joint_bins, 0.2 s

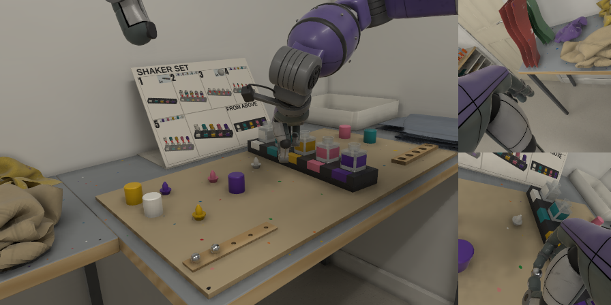R joints 120 39 -118 115 -118 97 -32, 465 -216 73, 0 1 -100, 35 -93 0, 4, tips 17 32 106, 18 59 108, 7 43 70, -10 41 62. L joints 104 77 -46 127 73 -103 60, 431 329 331, 0 0 -100, -94 -34 0, 96, tips 15 12 123, 21 -106 124, 4 -106 125, -13 -107 122. Torso joints 436. Base. Camera 247 464 318, 43 -85 -30, -90 -44 -5

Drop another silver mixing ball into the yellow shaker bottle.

136 155 123 135 119 122 109 7 128 128 128 128 128 128 128 128 128 128 128 128 128 128 128 128 128 128 128 255 128 128 128 128 128 128 128 128 128 128 128 128 128 128 128 128
